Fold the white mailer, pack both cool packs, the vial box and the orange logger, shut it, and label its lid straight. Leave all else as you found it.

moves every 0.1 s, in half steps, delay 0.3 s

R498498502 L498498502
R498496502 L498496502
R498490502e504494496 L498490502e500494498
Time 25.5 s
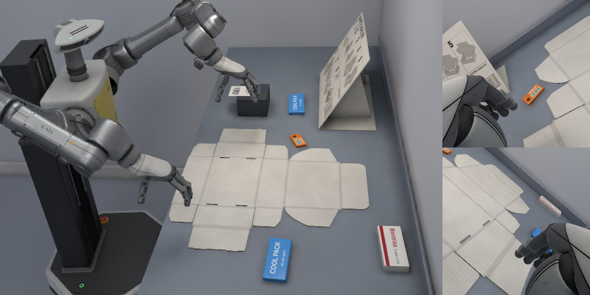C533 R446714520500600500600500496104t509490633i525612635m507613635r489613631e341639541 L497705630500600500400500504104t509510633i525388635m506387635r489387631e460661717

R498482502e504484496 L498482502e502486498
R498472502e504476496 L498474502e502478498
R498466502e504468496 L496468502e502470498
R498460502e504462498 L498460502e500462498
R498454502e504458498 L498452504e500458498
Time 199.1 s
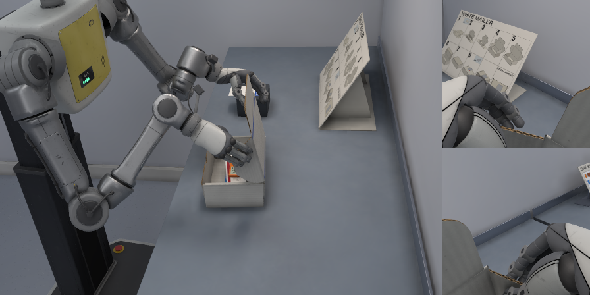C533 R501695539562571534549500413001t518544634i525559634m507564634r489561631e395716516 L512696605547570447425500433042t514478634i525422635m507419635r489410631e440714678

Rt503528486 L496494508500520500500r500503500
Rt503527486 L498492510500520500500r500503500
Rt503528486 L498494512500522500500r500503500
Rt503528486 L500496514500524500500r500503500
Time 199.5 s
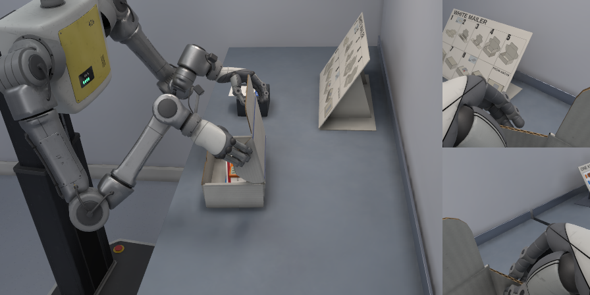C533 R501695539562571534549499413000t518546633i523559634m506561633r488561631e395716516 L512695606542571443420500440041t514478634i525422635m507421635r489414631e440713682

Rt502527486 L500498516500524500500e499478560
Rt502527486 L500498516500522498500r500502500e499476560
Rt502527486 L500498516500522498500r500503500
Rt502527486 L500498514500522500500
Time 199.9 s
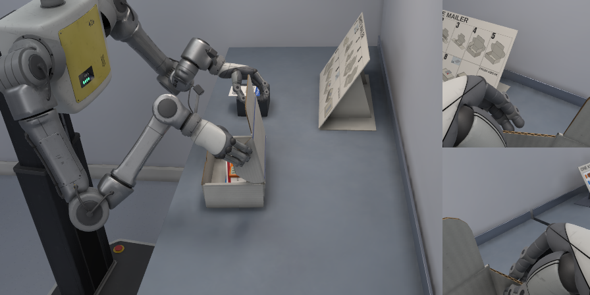C533 R501695539562571534549499413000t518546633i523559634m506560633r488560631e395716516 L512695608533571438412500453041t514478634i525422635m507421635r489417631e439711690

Rt502527486 L502498512500522500500
Rt502527486 L502498512500522500500
Rt502527486 L502498514500526500500
Rt502527487 L502498514500532500500
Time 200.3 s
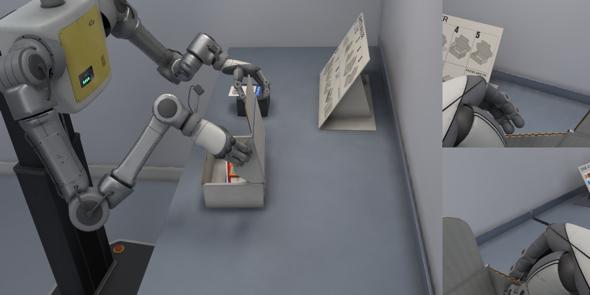C533 R501695539562571534549499413000t518546633i523559634m506560633r488560631e395716516 L512695611523571433405500468041t514478634i525422635m507421635r489420631e439706701

Rt501527487 L502498510498524500500
Rt501527487 L500498504498510500500
Rt501527486
Rt501527486
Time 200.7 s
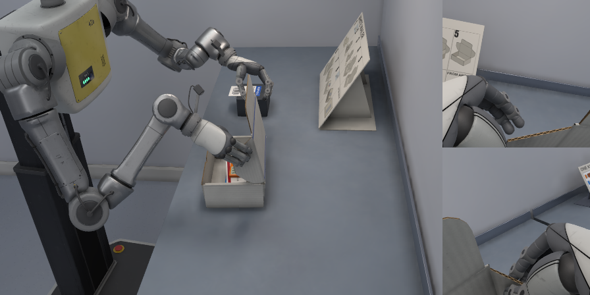C533 R501695539562571534549499413000t518546633i523559634m506560633r488560631e395716516 L512695613509571430401500487041t514478634i525422635m507421635r489420631e439699712

Rt501527487
Rt501527487
Rt501527487
Rt501527487
Rt501527487
Rt501527487 L498498498
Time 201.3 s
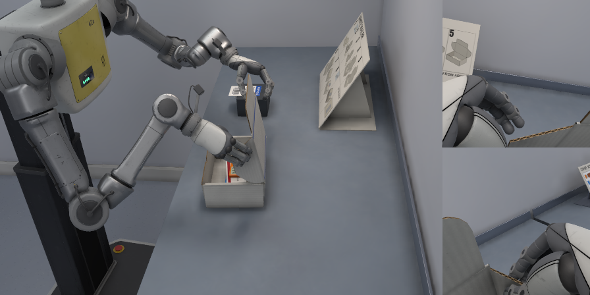C533 R501695539562571534548499413000t518546633i523559634m506560633r488560631e395716516 L512695614508570429401500489041t514478634i525422635m507421635r489420631e439697715

Rt500527487
Rt500527487
Rt500527487m500496499 L496498498500502500500t500499500i500502500m500502500r500503500
Rt500527487 L494500498500508500500t501496500i500505500m500504500r500505500
Rt500527487 L494500498500510500500m500504500
Rt500527487 L496500500500506500500i500505500m500504500r500505500
Rt500527487m500496498 Lt500497500i500505500m500504500r500505500
Rt500527487 Lt500498501i500505500m500504501r500505500
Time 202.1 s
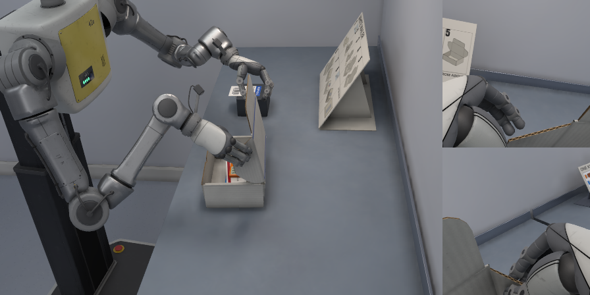C533 R501695539562571534548499413000t518546633i523559634m506560634r488560631e395716516 L512695613504571429400500494034t514475634i525426635m507424635r489425631e439696716

Rt500527487 Lt500497501i500505500m500504501r500505500
Rt499527487 Lt501496500i500505500m500505500r500505500
R496498502t499527487 L494498498500498500500t501495500i500505500m500506500r500505500
R494498508500502500500t499527487 L488500498500492500500t501495500i500505500m500506500r500505500
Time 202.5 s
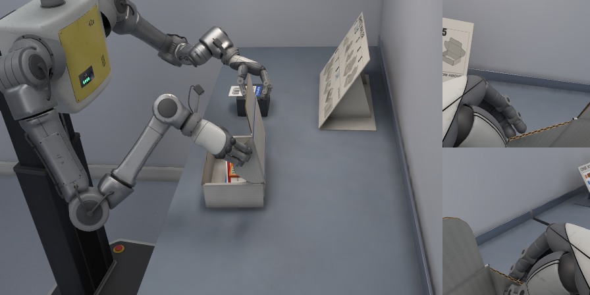C533 R501695539562571534548499413000t518546633i523559634m506560633r488560631e395716516 L512695613504570429400500494027t515473634i525431635m507429636r489430631e439696716

R492498512500504500500t499527487 L482500496500482500500t501496500i500505500m500506500r500505500
R492498514502508500500t499526487 L476500495500470500500t501495500i500505500m500506500r499500500
R494498512502508500500t499526487 L472502493502464500500t501495500i500505500m500506500r500499500e483550442
R496498510500506500500t499526487 L470502487502462500500t501495500i500506500m500506500e485550434
